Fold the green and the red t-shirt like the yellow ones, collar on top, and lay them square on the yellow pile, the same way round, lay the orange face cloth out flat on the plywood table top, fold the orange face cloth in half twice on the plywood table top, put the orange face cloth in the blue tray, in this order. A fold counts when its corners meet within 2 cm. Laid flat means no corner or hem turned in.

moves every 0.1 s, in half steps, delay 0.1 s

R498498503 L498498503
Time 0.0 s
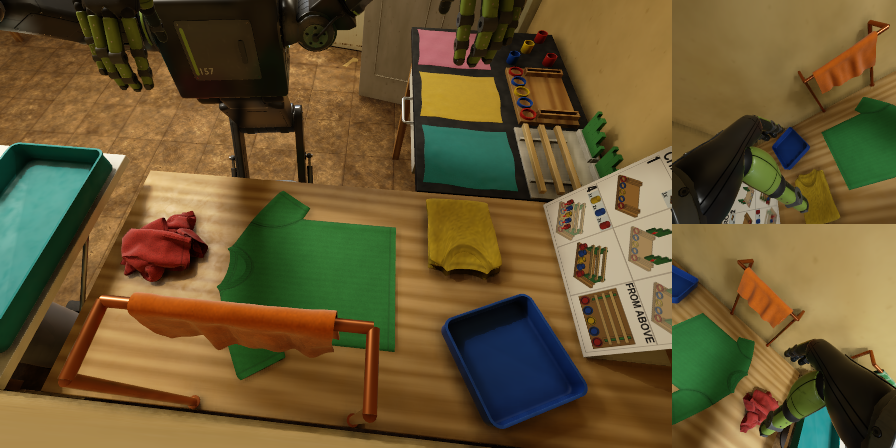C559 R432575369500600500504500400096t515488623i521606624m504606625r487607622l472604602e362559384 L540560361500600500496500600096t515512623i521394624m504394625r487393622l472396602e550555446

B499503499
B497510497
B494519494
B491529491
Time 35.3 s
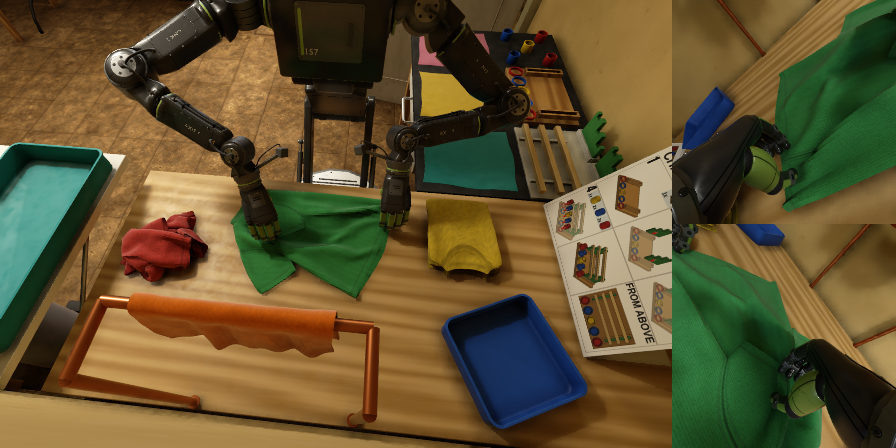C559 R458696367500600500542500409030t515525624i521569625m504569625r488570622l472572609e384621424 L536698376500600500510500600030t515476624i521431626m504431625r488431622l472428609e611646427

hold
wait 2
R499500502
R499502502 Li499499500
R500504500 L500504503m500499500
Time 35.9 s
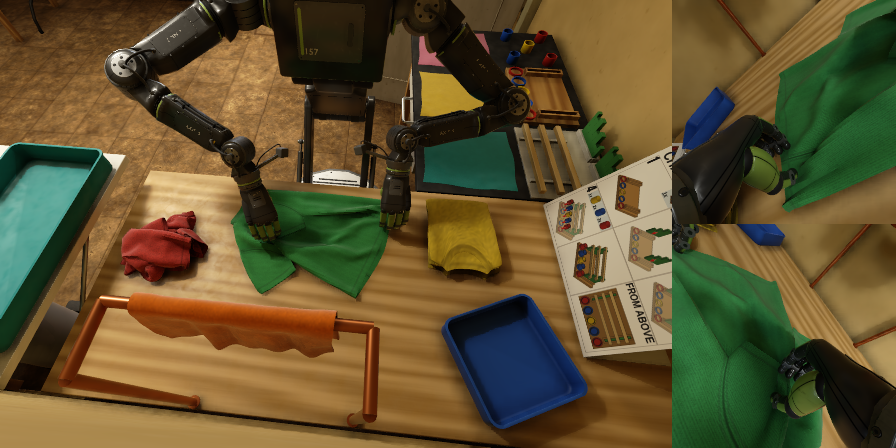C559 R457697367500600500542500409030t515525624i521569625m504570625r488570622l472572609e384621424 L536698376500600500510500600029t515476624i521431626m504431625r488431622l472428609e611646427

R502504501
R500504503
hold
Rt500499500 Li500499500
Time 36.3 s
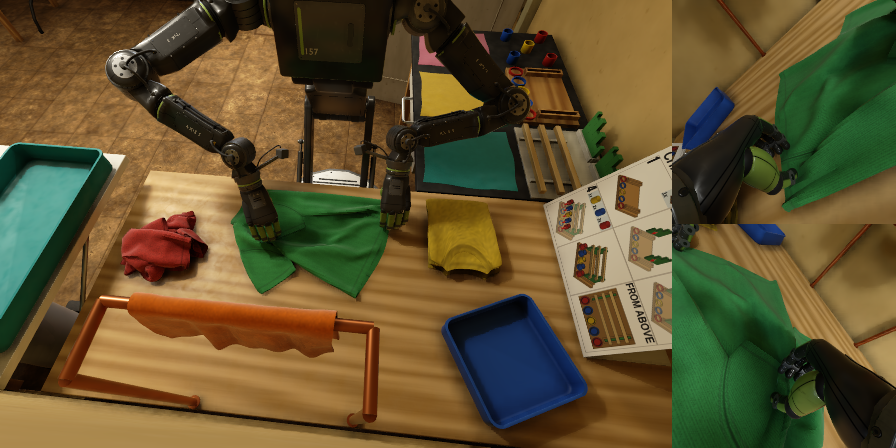C559 R457698367500600500542500409030t515525624i521569625m504570625r488570622l472572609e384622424 L536698376500600500510500600030t515476624i520431625m504431625r488431622l472428609e611646427

R500504503
Rt500503499i500499500m500499500r500494500l500495500 Lt501497500i501502500r500505500l500506500
Rt501510498i500496499m500498499 Lt501491498i500505499m500502499
Rt501515497i500493499m500496499 L500504503t501486496i500508498m500503499
R499504502t501515496i500493498 Lt501486496m500504499r500503500
Rt501510498m500497500r500499500l500498500 Lt501493498l500501500
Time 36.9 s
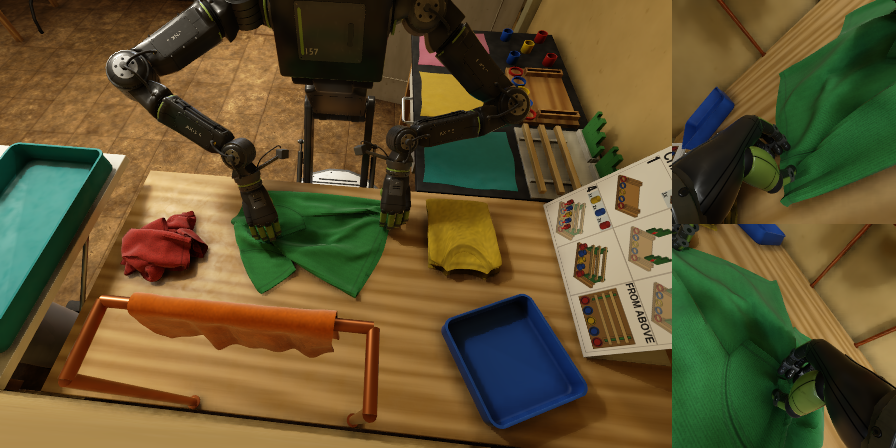C559 R458698367500600500542500409016t516534622i521565624m504567624r488564622l472567609e384622424 L536699376500600500510500600016t516466622i521436624m504433624r488435622l472434609e611646427

R499504504t500502500i500497500r500498500l500497500 Lt500499500i500502500l500501500
R499504504t500496502i500500501 L500502503t500503502i500501501m500500501r500502500l500502500
Rt499495502r500497500l500497500 L500504503t499505502i500499501
Rt499495502 Lr500502500l500502500
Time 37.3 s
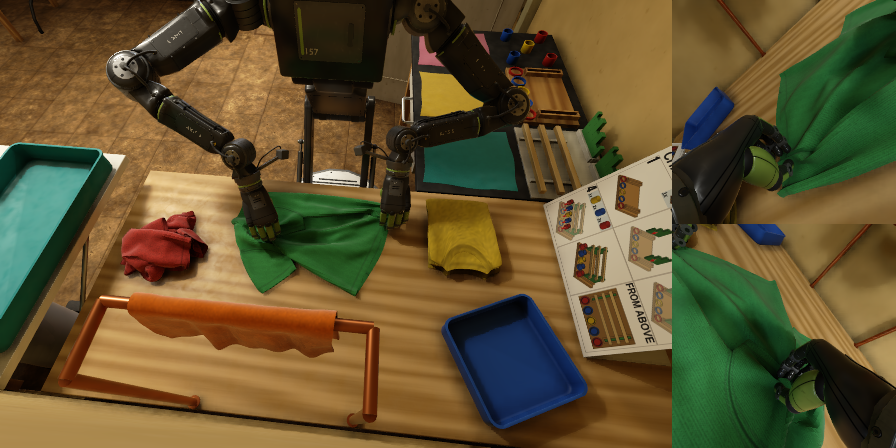C559 R458698367500600499542499409012t516536623i521562624m504565624r488561622l472563609e384622424 L536699376500600499510501600013t516464622i521438624m504435624r488438622l472436609e611646427

R499506504t500496501r500498500l500498500 Lt500504501m500500501r500502500l500502500
Ri500501501 Lt500503501r500501500
Rt500496501i500502501m500499501r500502500l500502500 Lt500504501i500498501r500498500l500499500
Rt500498501m500501501r500501500l500501500 Lt500502501m500499501r500499500l501500500
Rt500503500i501500500m501500500 Lt500495499i500501500m500501500r500501500
Rt501509498i500497499m500498499r500499500l501499500 L500504503t501488497i500505499m500502500l500501500
Rt500508498r500498500 Lt501488496
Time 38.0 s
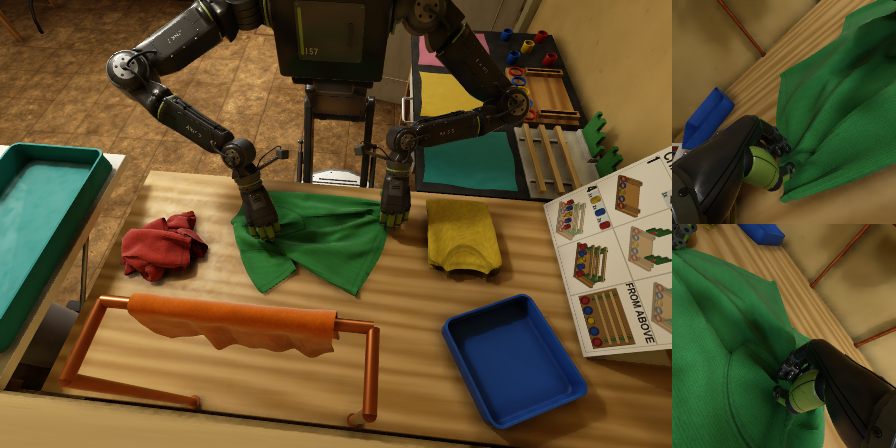C559 R458698367500600499542499409012t516536623i521562624m504565625r488561622l472563609e384622424 L536698376500600499510501600010t516463622i521439624m504436624r488439622l473437609e611646427

R499504504t501511496i500495498m500497499l500499500 Lt502484494i500509497m500504499l500501500
Rt501511496i500494498m500496499l500499500 Lt501489496m500504499r500501500l500502500
Rt502517493i500490497m500495499 Lt502485493i500510496m500505498
R499504504t502517492i499489497m500494499 Lt502484493i499511496m500505499r500502500
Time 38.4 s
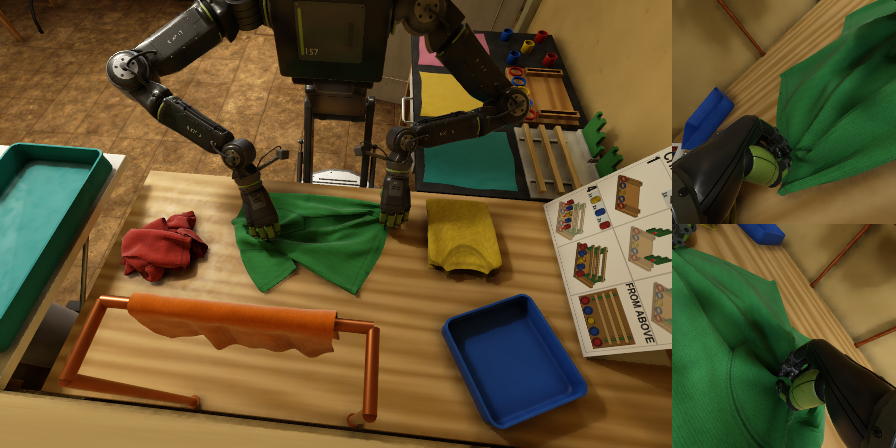C559 R458698367500600500542500409001t516545621i521560624m504562624r488560622l472562609e384622424 L536699376500600500510500600000t516456620i521441624m504440623r488441622l472439609e611646427

Rt502516492i499488496m500495498r500499500l500499500 Ll500501500
R499506504t502515493i499488496r500498500l500498500 Lt502486494l500501500
R498506503t503517492i500487496m501495498 L502504504t502483492i500514495m500505498r500502500l500502500
Ri500486495m501495498l500498500 Lm501506498
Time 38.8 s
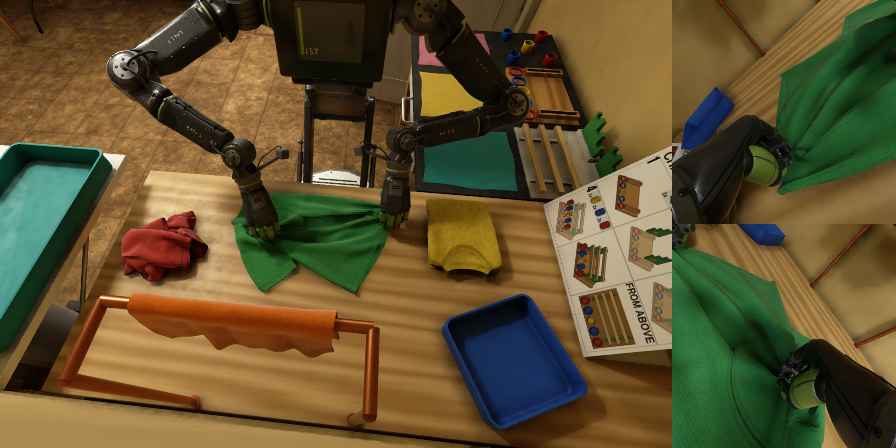C559 R458698367500600499542499409000t516546620i521560624m504560624r488558622l472560609e384622424 L536699376499600500510501600000t516455620i521440624m504441624r488443622l472441609e611646427

Rt503517491m500494498r500499500 Lt502482491i500515495
Rt502518491i499485495m500494498r500499500l500499500 Lr500501500l500501500
Rl500499500 Lt502482491m500506498
R499504504r500499500 Lr500501500
Rt502519490m500495498r500499500l500499500 Lt502481491i499516495l500501500
Ri499485494m500494498l500499500 Lm500506498r500501500
Rr500499500 Li499516494
Lt502479490i499516494m500507498r500502500l500502500
Rt503520490i499484494 Li499517493m500507497
R499500504r500499500l500499500 L500502503
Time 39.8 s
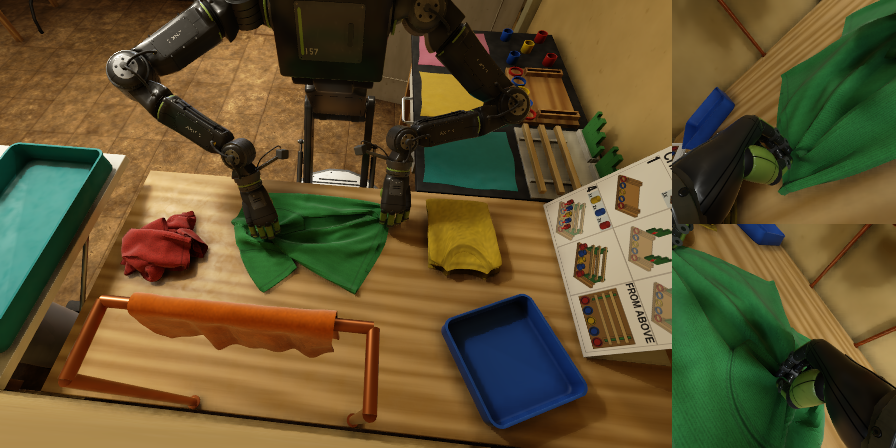C559 R458698367500600499542499409000t516546621i521559625m504558624r488556622l472557609e384622424 L536698376499600499510501600000t517455621i521441625m504442625r488446622l472444609e611646427

R500490507502502501500 L500494503t502478489r500501500
R499476512502504501500 L502484504m501507497
R498460513500506500500 L502470504501500498500
R496452512500508500500m501495498 L502464504l501501500
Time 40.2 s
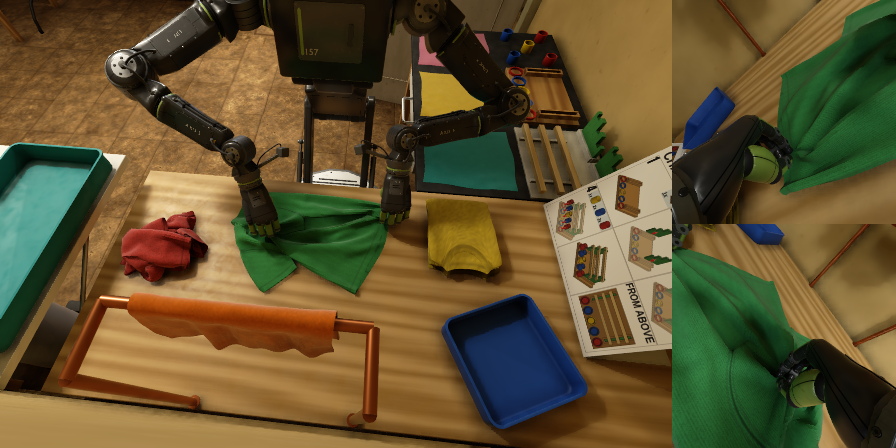C559 R457695368500600500540500408000t516547621i522560625m504557624r488555622l472557609e383620425 L536696376500600500510500600000t517455622i522441625m504443624r488447622l472445609e612645426

R498450513500508500500 L502464504501500498500
R498454516500508500500 L503468502
R500454517500510500500 L505472503
R500454520502512501500e494478501 L505472503
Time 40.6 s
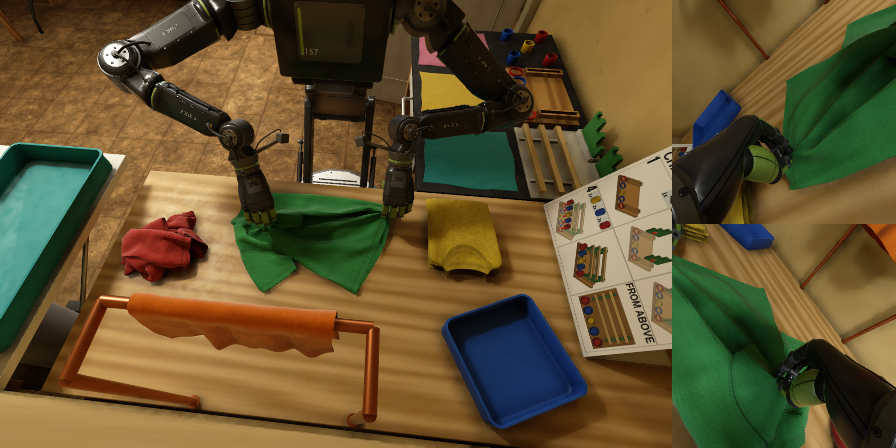C559 R457684371500600500534500406000t516547621i522559625m504557624r488555622l472557609e381617427 L537689377501600501510499600000t517455622i522441626m504443624r488447622l473446609e612643425

R501454523502514501500e496476499 L505472503
R501456526500514500500 L505474503
R501458526500514500500 L506476502
R500462524500514500500 L506480502
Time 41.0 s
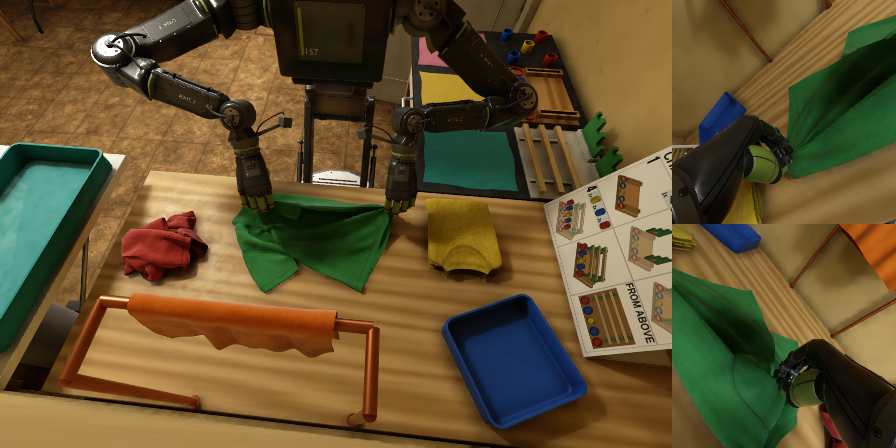C559 R457675376500600500524500403000t516547621i522559625m504557624r488555622l472557609e380613427 L538684377501600501510499600000t517455622i522441626m504443624r488447622l473446609e614640425

R500470520500512500500 L503484502
R501482513 L502490501
R501492506500502500500
hold
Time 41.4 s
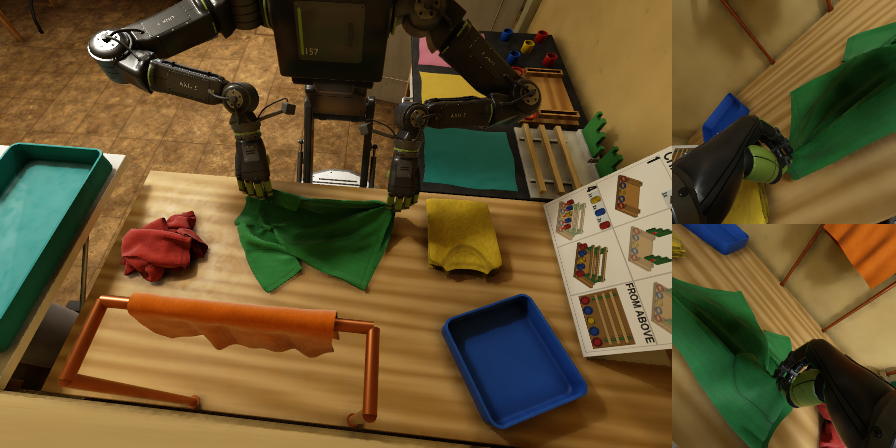C559 R457670379500600500517500401000t516547621i522559625m504557624r488555622l472557609e380611427 L539681377501600501510499600000t517455622i522441626m504443624r488447622l473446609e614639424

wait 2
Li498518493
hold
L499498504
Lm500507497r500501500
hold
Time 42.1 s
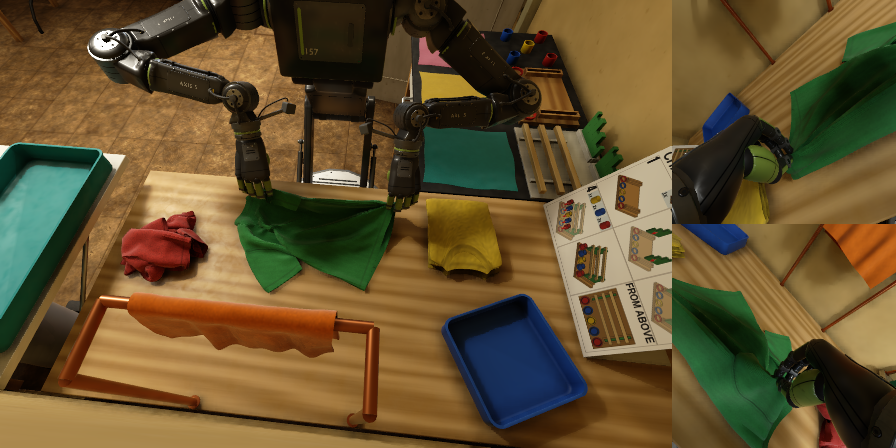C559 R457670379500600500517500401000t516547621i522559625m504557624r488555622l472557609e380611427 L538681377501600501510499600000t518454622i523441626m504443624r488447622l473446609e614639425

hold
hold
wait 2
R500484500500502500500 L501488498499500502500t501478489
R500470497497504500500 L500476493496500502500
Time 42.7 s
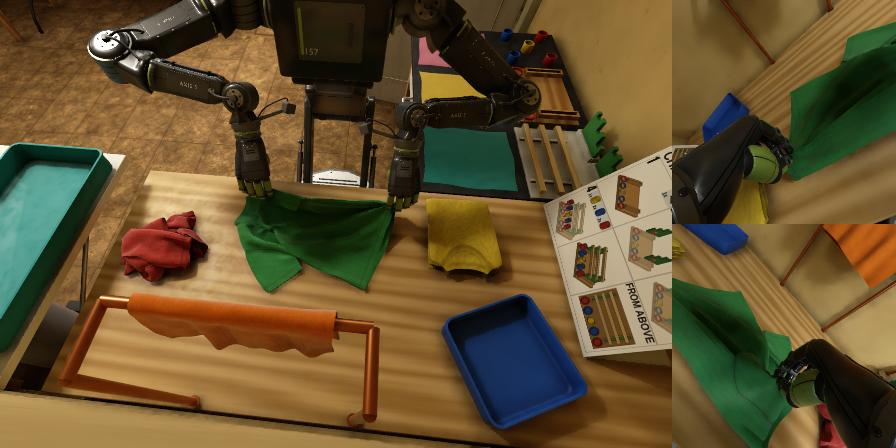C559 R457669379500600500516500401000t516547621i522559625m504557624r488555622l472557609e380611427 L539681377500600501510499600000t518454622i523441626m504444624r488448622l473446609e614639425

R501456491493506500500 L500462486493500500500
R501448488491508499500 L501452481492500501500l500501500
R502442487493508500500e504472491 L501448478492500501500i497519492
R502440487493508500500e507468490 L500446476490500500500e500492490
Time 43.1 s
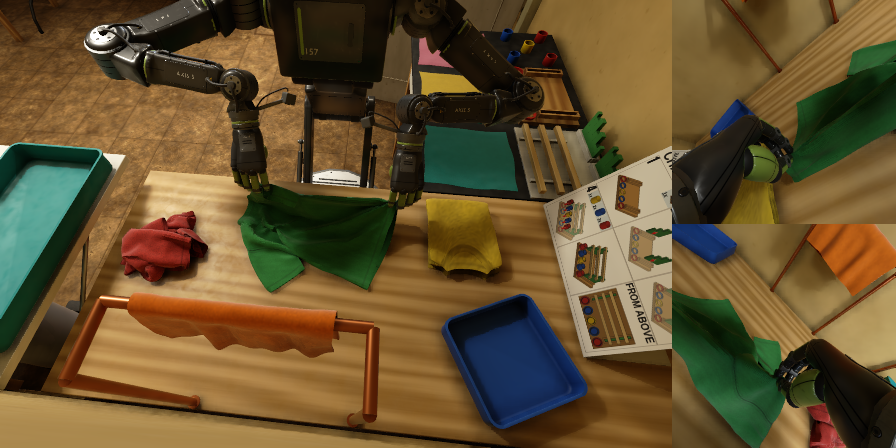C559 R457658376500600495511495401000t516547621i522559625m504557624r488555622l472557609e381607426 L539671372499600495510505599000t518454622i523440626m504444624r488448622l473446609e614636422

R499442484493508500500e505472493 L499446477492500501500e498480482
R496442485493506500500e501474498 L499448477492500501500
R496442485493506500500 L496448478493500500500
R497442483493506500500 L495446477493500500500
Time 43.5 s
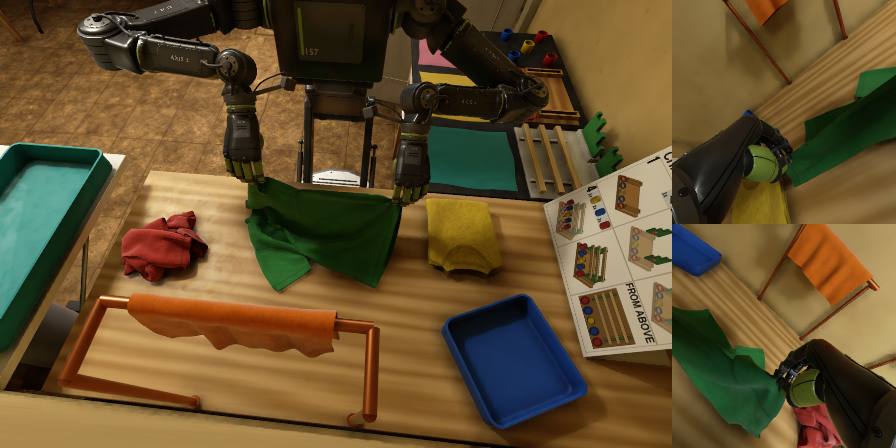C559 R457646372500599489506489401000t516547621i522559625m504557624r488555622l472557609e381601425 L538660367499599489510511599000t517454622i522440626m504444624r488448622l473447609e613633418

R498444482493504500500 L497446473492498501500
R500444480493502500500 L500448473493500503500
R500446480493504500500 L501448471493500500500
R499446477493504500500 L499448470493500500500
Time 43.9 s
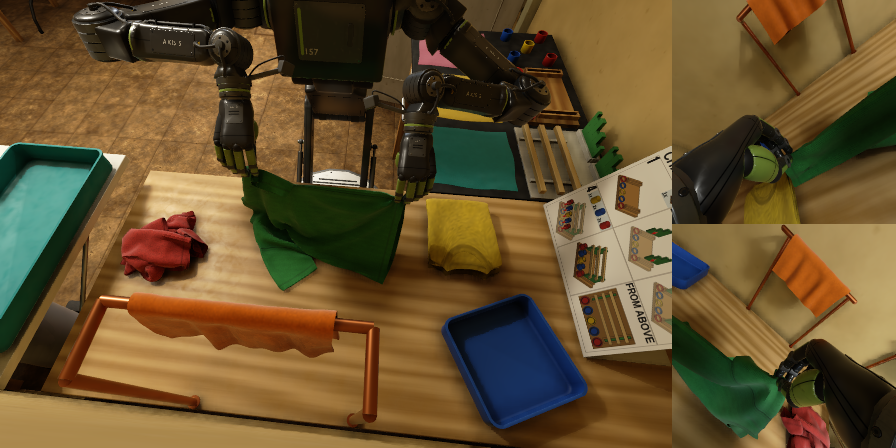C559 R457634367500599484503484401000t516547621i522559625m504557624r488555622l472557609e383596424 L538649360498599484509516598000t517454622i522440626m504444624r488448622l473447609e611630414

R497446476493502500500e507474497 L497450470494500501500
R495446477494502501500 L497450470494500501500
R496448475496504499500 L498448472493500500500
R498450472494504498500 L498446472494500501500
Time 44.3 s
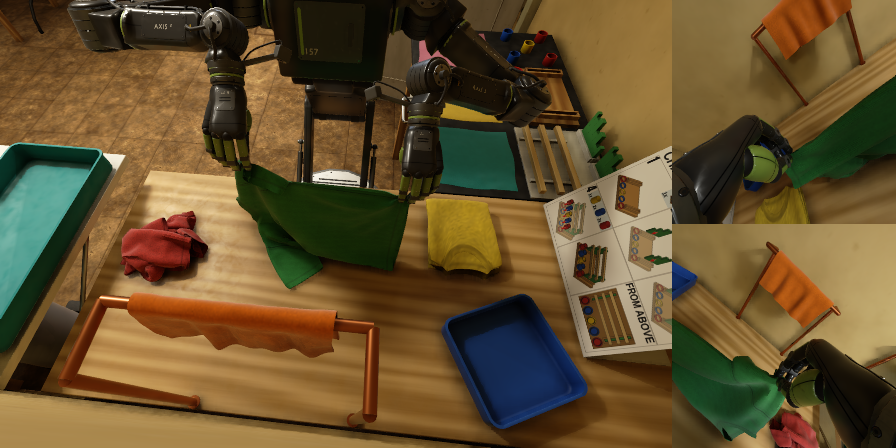C559 R456623361500598480500480402000t516547621i522559625m504557624r488555622l472557609e385591423 L537638353498598479509521597000t517454622i522440626m504444624r488448622l473447609e608626409

R498450469493502500500 L499446470494500501500
R497450470494500501500 L498446469494500501500
R497450470496502499500 L498448469494500501500
R498450469496502499500 L498450469496500499500
